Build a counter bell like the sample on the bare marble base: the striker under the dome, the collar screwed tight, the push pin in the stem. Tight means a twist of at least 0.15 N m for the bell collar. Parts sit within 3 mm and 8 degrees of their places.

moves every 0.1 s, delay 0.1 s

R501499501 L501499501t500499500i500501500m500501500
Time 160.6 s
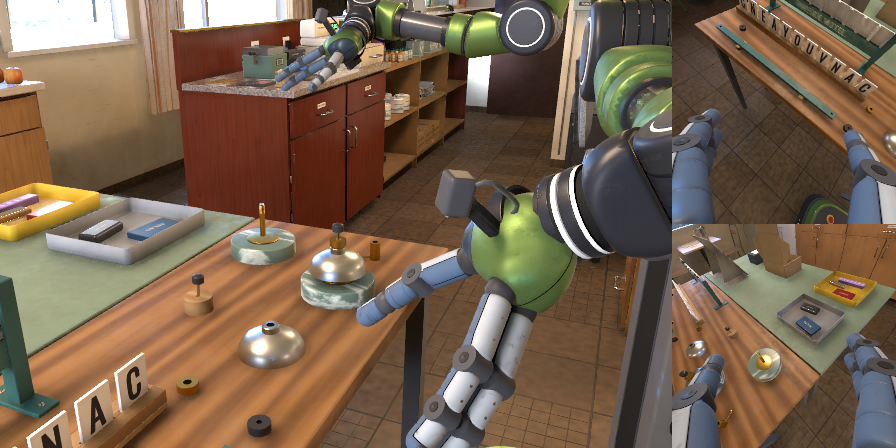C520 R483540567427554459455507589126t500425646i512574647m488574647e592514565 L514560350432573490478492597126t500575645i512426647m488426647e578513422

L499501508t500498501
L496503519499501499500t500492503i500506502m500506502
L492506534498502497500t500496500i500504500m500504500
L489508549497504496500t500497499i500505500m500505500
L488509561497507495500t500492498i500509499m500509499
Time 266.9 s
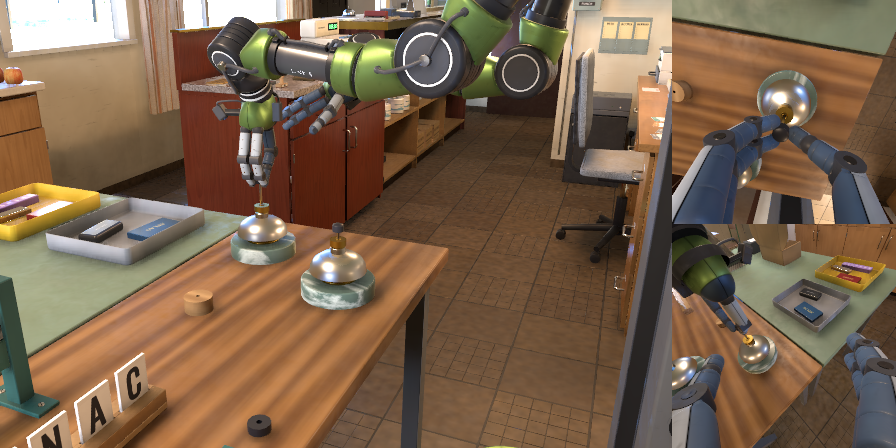C520 R483560567427554459455507589126t500425646i512574647m488574647e592534565 L467577530500600493533507594007t500512645i512487647m488489646e537519475

L501506499
L501506499
L501506499
L501506499
L501506499
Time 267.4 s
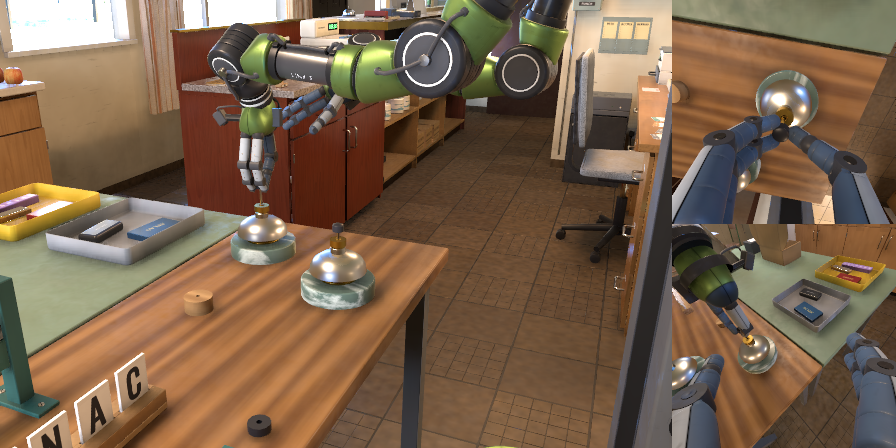C520 R483560567427554459455507589126t500425646i512574647m488574647e592534565 L467580530500600493533507594007t500512645i512487647m488489646e537519475

L501506499
L501506499
L501506499
L501507499
L501506500
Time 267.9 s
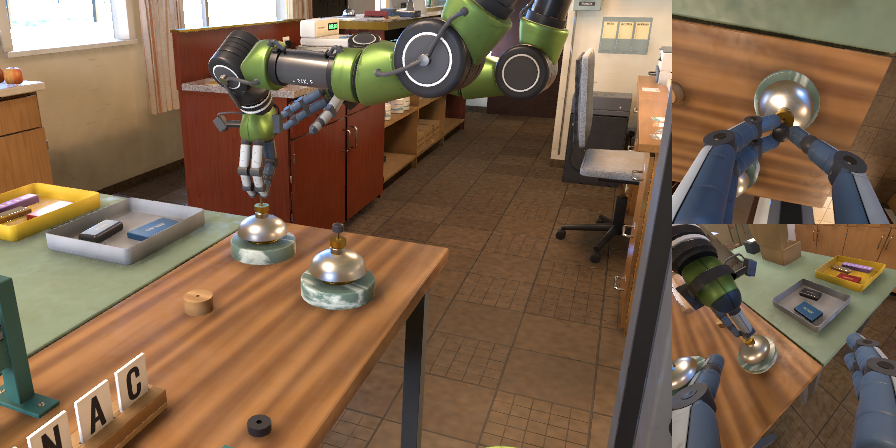C520 R483560567427554459455507589126t500425646i512574647m488574647e592534565 L468583530500600493533507594007t500512645i512487647m488489646e537519475

L501504500
hold
Lm500506498
hold
hold
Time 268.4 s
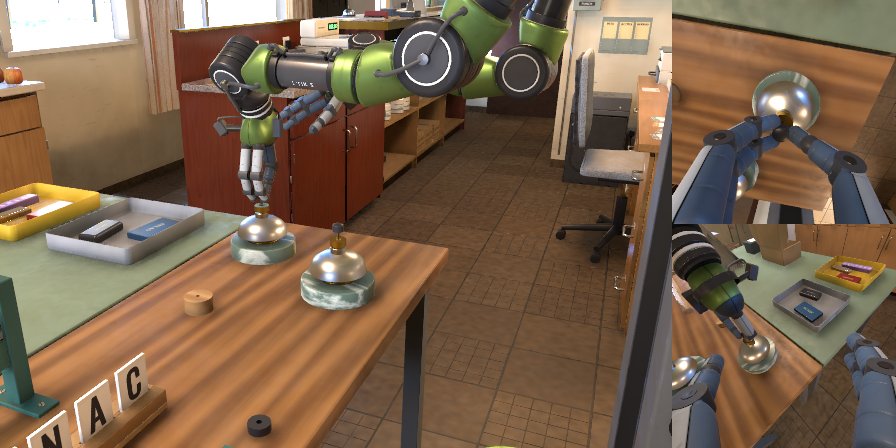C520 R483560567427554459455507589126t500425646i512574647m488574647e592534565 L467584530500600493533507594007t500512645i512487647m488489646e537519475

hold
hold
L501500498
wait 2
Lt500496498i500505498m500503499
L501500499500501500500t500501500i500501500m500501500
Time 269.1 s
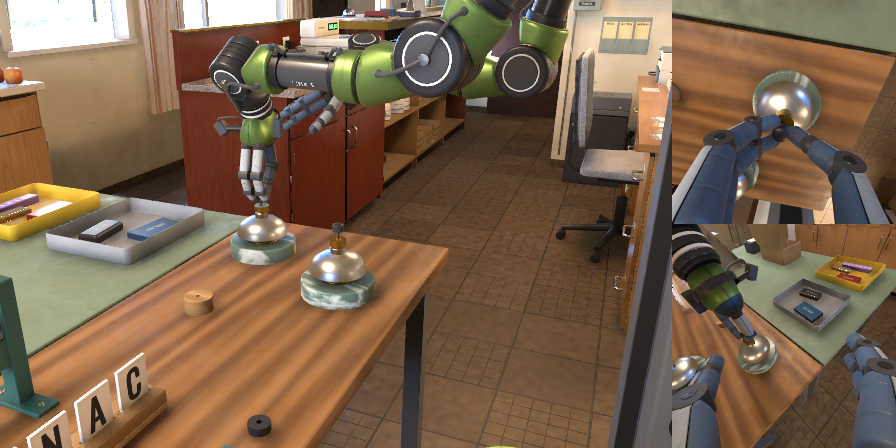C520 R483560567427554459455507589126t500425646i512574647m488574647e592534565 L468584530500600493533507594007t500512645i512487647m488489646e537519475

Lt500502500i500498500m500498500
L501497499500500500500t500502500i500497500m500497500
L501487499t500503500i500496500m500495500
L502475498501499501500t500499500i500499500m500499500
L508467494503500505500t500508500i500492500m500492500
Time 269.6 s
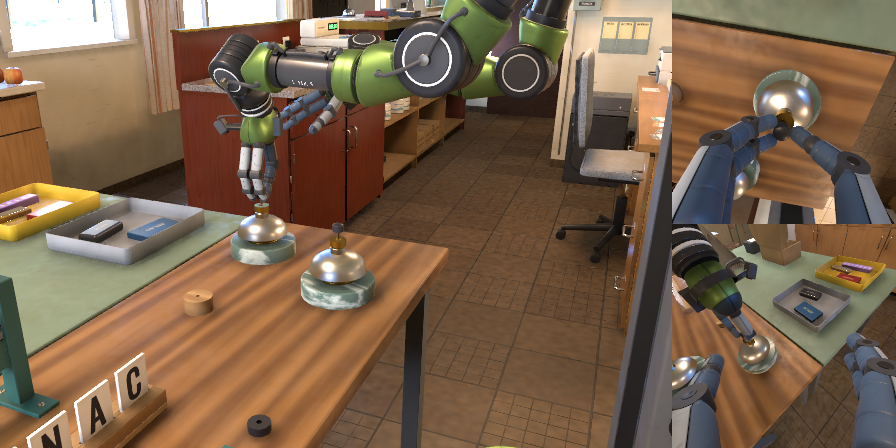C520 R483560567427554459455507589126t500425646i512574647m488574647e592534565 L468581530500600493533507594014t500516645i512484647m488485646e538519474

L515466489505500510500t500505500i500496500m500496500
L523472484508501516500t500513500i500489500m500488500
L527478482510501520500t500504500i500497500m500496500
L529483480512501521500t500510500i500491500m500490500
L528485481511501521500t500504500i500496500m500496500
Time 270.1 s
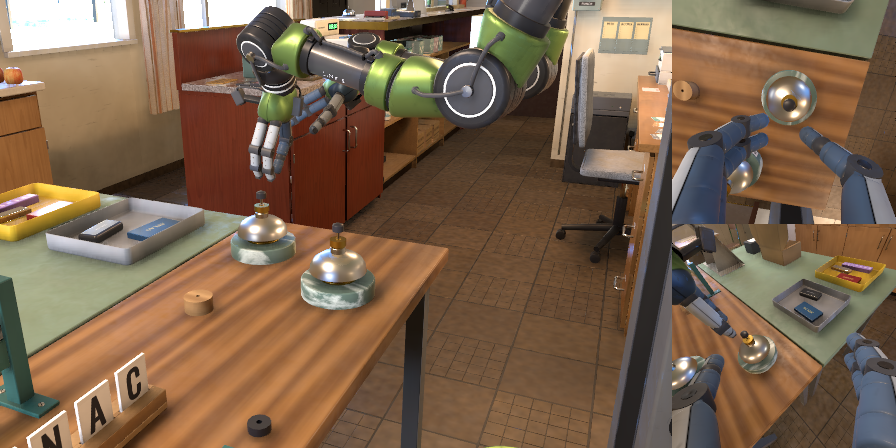C520 R483560567427554458455507589126t500425646i512574647m488574647e592534565 L475571525480598504533504594034t500526645i512475647m488475646e555530464

L524487483510501518500t500511500i500489500m500489500
L519490487508501515500
L512493491m500493500
hold
hold
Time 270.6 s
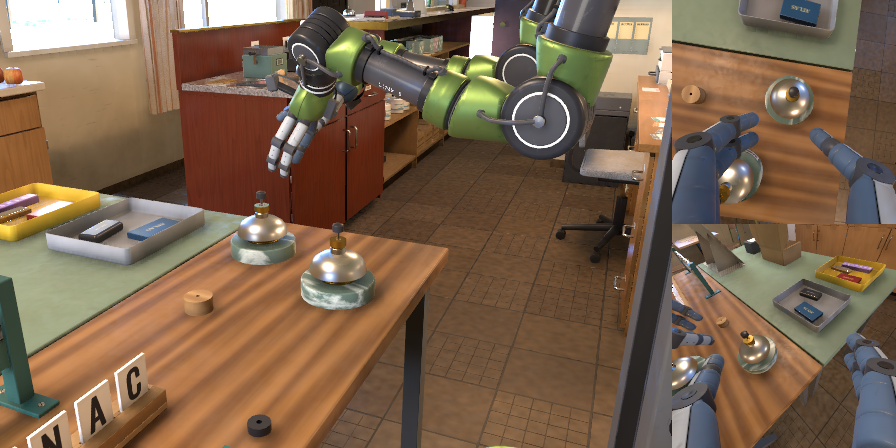C520 R483560567427554459455507589126t500425646i512574647m488574647e592534565 L481567520462592513534500594055t500537645i512464647m488464646e570535456

hold
hold
hold
hold
hold
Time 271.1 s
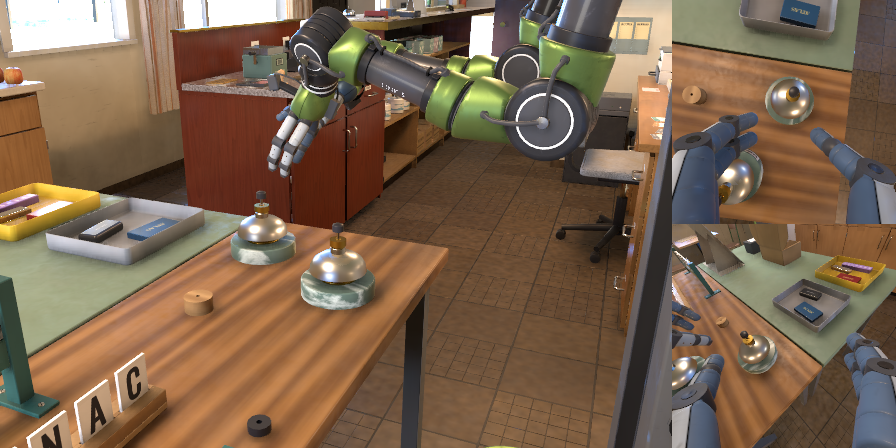C520 R483560567427554459455507589126t500425646i512574647m488574647e592534565 L481567520462591514534500594056t500537645i512464647m488464646e571535456

hold
hold
hold
hold
hold
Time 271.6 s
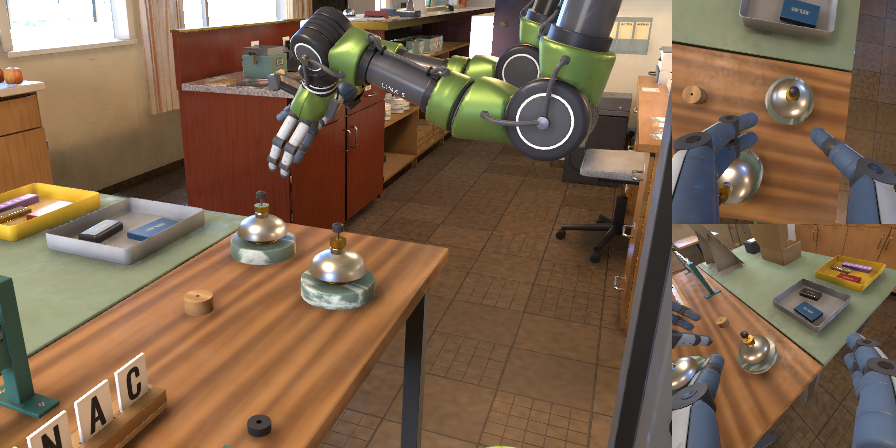C520 R483560567427554459455507589126t500425646i512574647m488574647e592534565 L481567520462591514534500594056t500537645i512464647m488464646e571535456

done
